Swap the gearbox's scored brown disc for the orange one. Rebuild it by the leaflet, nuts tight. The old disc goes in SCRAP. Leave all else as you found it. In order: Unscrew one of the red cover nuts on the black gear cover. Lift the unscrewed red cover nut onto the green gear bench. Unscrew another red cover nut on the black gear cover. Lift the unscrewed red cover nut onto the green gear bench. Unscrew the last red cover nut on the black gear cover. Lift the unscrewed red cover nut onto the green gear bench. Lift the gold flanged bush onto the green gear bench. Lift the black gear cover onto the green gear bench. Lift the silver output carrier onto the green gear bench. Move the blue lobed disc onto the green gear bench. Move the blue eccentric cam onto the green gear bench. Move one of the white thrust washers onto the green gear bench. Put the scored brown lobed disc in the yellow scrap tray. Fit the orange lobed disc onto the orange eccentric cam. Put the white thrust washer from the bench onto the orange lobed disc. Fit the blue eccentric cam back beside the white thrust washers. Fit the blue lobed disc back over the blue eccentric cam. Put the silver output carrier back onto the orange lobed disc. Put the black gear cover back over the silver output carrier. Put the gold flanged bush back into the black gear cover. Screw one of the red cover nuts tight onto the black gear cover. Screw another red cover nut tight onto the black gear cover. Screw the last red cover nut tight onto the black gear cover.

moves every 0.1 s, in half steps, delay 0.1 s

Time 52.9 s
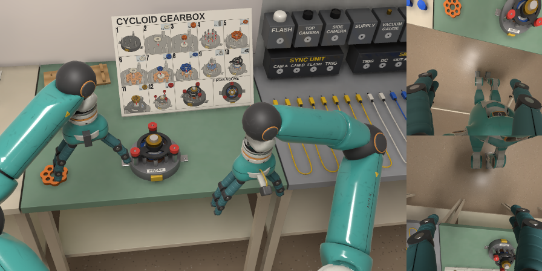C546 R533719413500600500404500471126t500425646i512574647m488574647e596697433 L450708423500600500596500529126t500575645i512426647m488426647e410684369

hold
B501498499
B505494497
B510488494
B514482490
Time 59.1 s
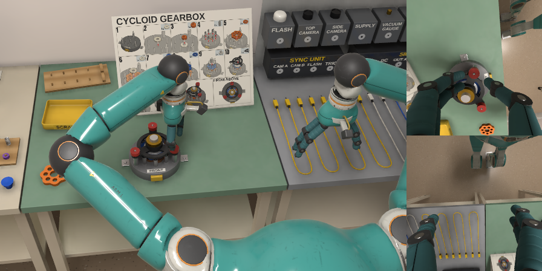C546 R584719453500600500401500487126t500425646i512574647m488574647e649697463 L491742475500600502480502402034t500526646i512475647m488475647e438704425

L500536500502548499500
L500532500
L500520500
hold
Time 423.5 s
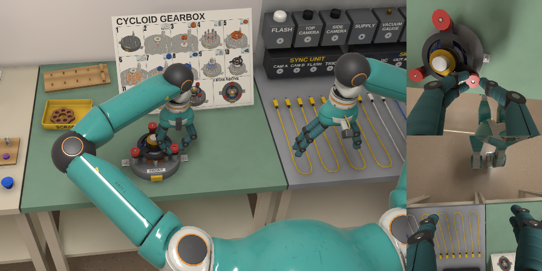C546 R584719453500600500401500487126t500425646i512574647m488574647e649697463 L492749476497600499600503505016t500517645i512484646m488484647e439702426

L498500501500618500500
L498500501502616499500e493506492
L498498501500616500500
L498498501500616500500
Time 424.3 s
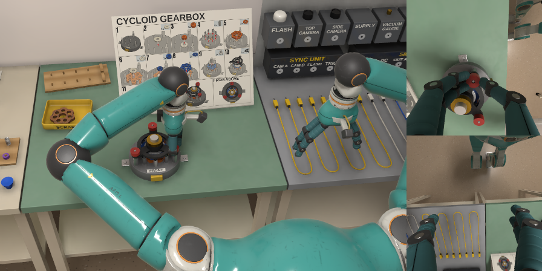C546 R584719453500600500401500487126t500425646i512574647m488574647e649697463 L491749475500600503485503401015t500517645i512484646m488485647e436706424

L500500500500568500500e500500500
L500500500500524500500
Lt500488496i500508498m500509497
hold
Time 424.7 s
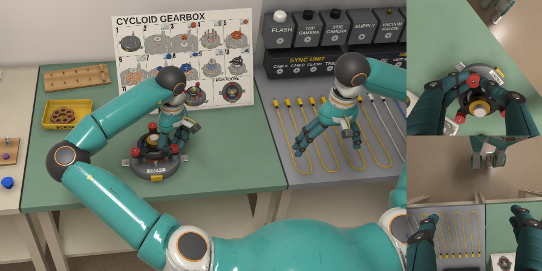C546 R584719453500600500401500487126t500425646i512574647m488574647e649697463 L491749475502600503438503422015t500517645i512484646m488485647e436707424

Lt500491497i500507498m500507497
L502498499500496500500t500497499i500503499m500503499
L502498499500486500500t500501500i500500499m500499500
L502500499500452500500t500502500i500498500m500498500
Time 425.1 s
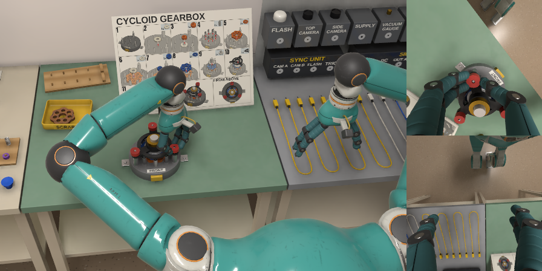C546 R584719453500600500401500487126t500425646i512574647m488574647e649697463 L491749475502600503440504420017t500518646i512483647m488484647e436707424

L502498499500418500500t500503500i500497500m500497500
L502498499500396500500i500496500m500497500
L502500499500386500500t500502500e506484500
L503500501500384500500i500498500m500497500
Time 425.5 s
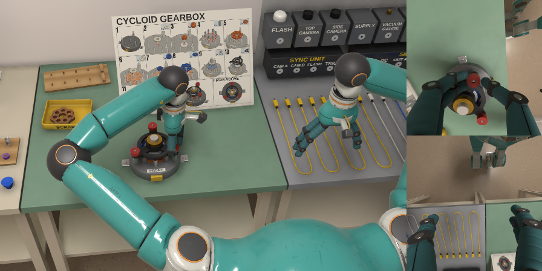C546 R584719453500600500401500487126t500425646i512574647m488574647e649697463 L491748475500600503500503400024t500521646i512480647m488481647e437707425

L503498501500382500500
L503500501500382500500
L501500502500384500500e504488500
L501500502500384500500
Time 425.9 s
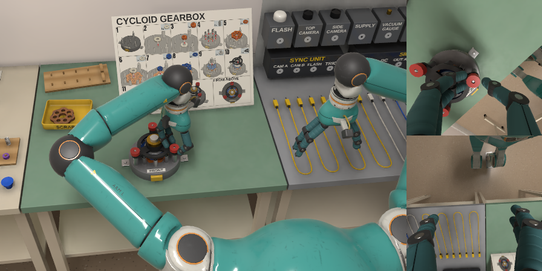C546 R584719453500600500401500487126t500425646i512574647m488574647e649697463 L492748476497600502578503437026t500522646i512479647m488478647e438704426

L501500502500382500500
L501500502500382500500m500501500e504490500
L499500503502384499500
L499500503502384499500
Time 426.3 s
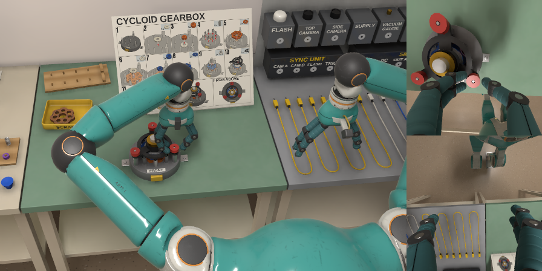C546 R584719453500600500401500487126t500425646i512574647m488574647e649697463 L492748476497600499598504521026t500522646i512479647m488478647e440702426

L499500503500382500500e504490499
L499500503500382500500
L498500501500384500500
L497500499500384500500e499490492
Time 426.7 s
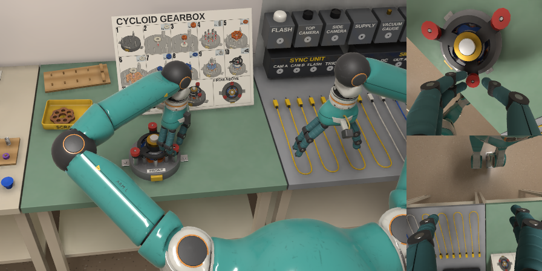C546 R584719453500600500401500487126t500425646i512574647m488574647e649697463 L492748476498600497545504589026t500522646i512479647m488479647e440700426

L498500501500382500500
L498500501500382500500
L497500499500384500500e498490490
L497500499500384500500
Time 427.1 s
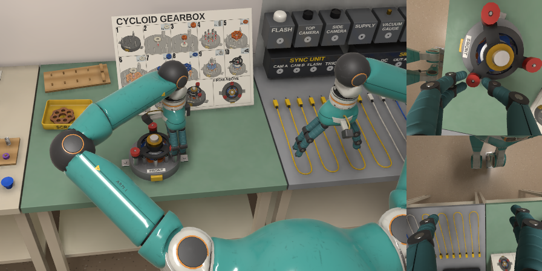C546 R584719453500600500401500487126t500425646i512574647m488574647e649697463 L491748476501600496459504591026t500522646i512479647m488479647e440698424

L499500498500382500500
L499502496500382500500e497488486
L499500498500384500500
L499500498500384500500
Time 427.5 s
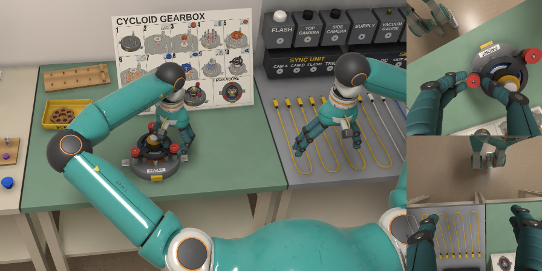C546 R584719453500600500401500487126t500425646i512574647m488574647e649697463 L491749476503600499403503525026t500522646i512479647m488479647e439696421

L499502498500392500500
L499502498500432500500
L500500500500476500500
hold
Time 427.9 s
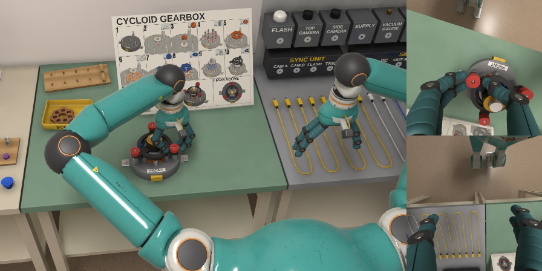C546 R584719453500600500401500487126t500425646i512574647m488574647e649697463 L491749476503600500407503463026t500522646i512479647m488479647e439695420

hold
L502500499500504500500t500494500i500504500m500505500
L502500499500506500500i500505500m500506500
L500500500500506500500t500494500i500505500m500506500
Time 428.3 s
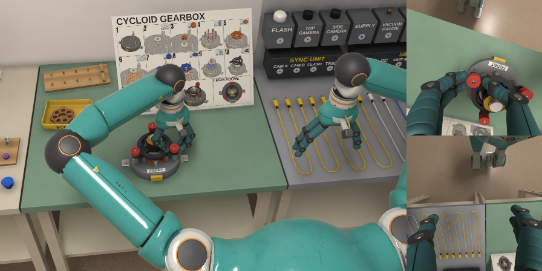C546 R584719453500600500401500487126t500425646i512574647m488574647e649697463 L491749476503600501407503464022t500520646i512480647m488481647e439695420

L500500500500508500500t500499499i500505500m500506499
L500500500500510500500t500496499i500501500m500503499
L500500500500518500500t500490496i500505498m500507497e501496497
L498500501500546500500t500484494i500509496m500510496
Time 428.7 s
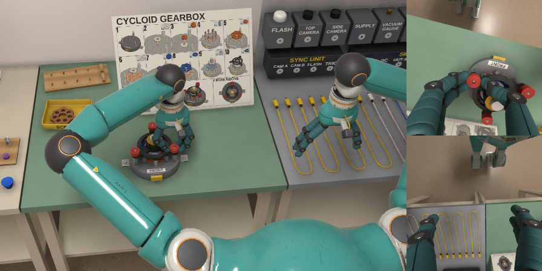C546 R584719453500600500401500487126t500425646i512574647m488574647e649697463 L491749476503600500404503471018t500519646i512483647m488484647e439695420

L501500502500578500500t500481492i500513495m500513495
L501500502500600500500m500514495
L501500502500610500500e501506508
L501500502500614500500
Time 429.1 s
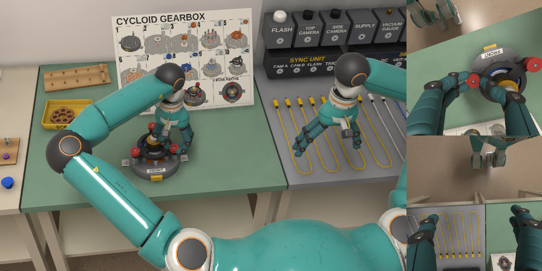C546 R584719453500600500401500487126t500425646i512574647m488574647e649698463 L491749476503600498405504532016t500517646i512484646m488484647e439696421

L503500501500616500500
L503500501500618500500e504506509
L503500501500618500500
L503500501500616500500
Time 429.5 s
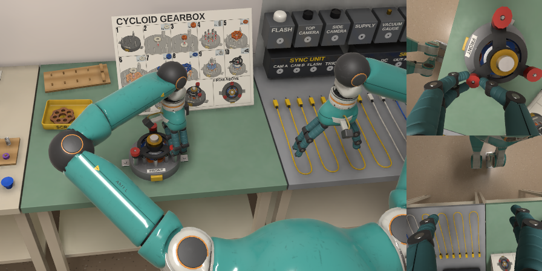C546 R584719453500600500401500487126t500425646i512574647m488574647e649697463 L491749476501600496465504594016t500517646i512484646m488484647e439698423

L503500501500616500500
L502500499500616500500e502504506
L502500499500616500500
L502500499500616500500
